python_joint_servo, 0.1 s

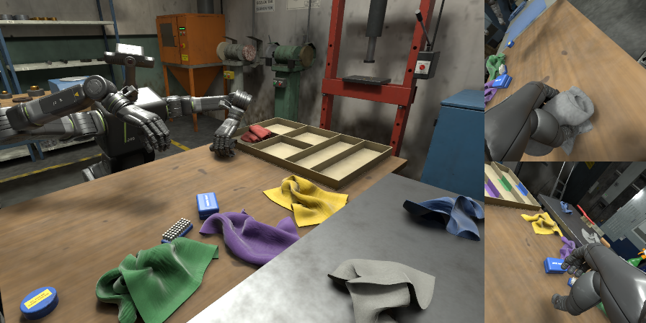R joints 138 51 -91 100 87 -61 30, 629 -173 966, 24 11 -97, 88 40 26, 45, tips 15 17 124, 21 77 125, 4 77 125, -13 78 122, -28 79 110. L joints 114 52 -79 97 118 -76 -41, 537 168 819, -1 1 -100, -5 100 1, 19, tips 16 -32 124, 21 -67 125, 4 -66 125, -13 -64 122, -28 -66 109. Torso joints 80. Base. Camera 1356 -553 1272, -64 65 -42, 72 70 -2
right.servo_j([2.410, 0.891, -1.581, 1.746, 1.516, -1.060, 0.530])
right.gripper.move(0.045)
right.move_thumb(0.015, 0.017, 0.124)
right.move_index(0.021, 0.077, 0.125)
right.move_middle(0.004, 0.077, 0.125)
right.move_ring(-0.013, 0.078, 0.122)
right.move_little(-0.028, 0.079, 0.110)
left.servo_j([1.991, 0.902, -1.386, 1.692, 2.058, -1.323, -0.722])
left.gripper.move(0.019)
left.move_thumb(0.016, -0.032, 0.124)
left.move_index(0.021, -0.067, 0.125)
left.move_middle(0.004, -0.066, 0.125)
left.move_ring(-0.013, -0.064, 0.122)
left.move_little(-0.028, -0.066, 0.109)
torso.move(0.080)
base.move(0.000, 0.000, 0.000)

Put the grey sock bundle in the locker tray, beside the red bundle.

right.servo_j([2.411, 0.892, -1.581, 1.748, 1.516, -1.061, 0.530])
right.move_little(-0.027, 0.079, 0.110)
left.servo_j([2.017, 0.908, -1.354, 1.681, 2.083, -1.347, -0.697])
left.gripper.move(0.000)
left.move_thumb(0.016, -0.041, 0.121)
left.move_index(0.021, -0.060, 0.124)
left.move_middle(0.004, -0.062, 0.124)
left.move_ring(-0.013, -0.063, 0.122)
left.move_little(-0.028, -0.064, 0.109)
